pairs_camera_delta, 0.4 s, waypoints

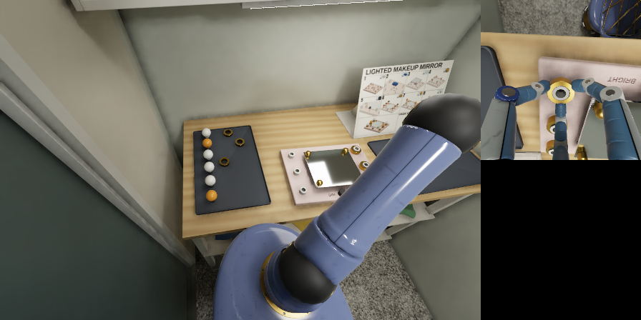R 515 84 767, 0 61 80, -95 -25 19, 35, tips 0 -26 146, 23 13 146, -21 12 146. Base. Camera 707, 0 -60 -80

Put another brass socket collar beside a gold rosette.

position x=+0 y=+2 z=+4 rotation rx=+0.1 ry=+0.1 rz=-0.1 grip=+1 thumb thumb_x=+0 thumb_y=-1 thumb_z=+0 index index_x=+1 index_y=+1 index_z=+0 middle middle_x=-1 middle_y=+0 middle_z=+0 | base forward=+0 left=+0 turn_left=+0.0
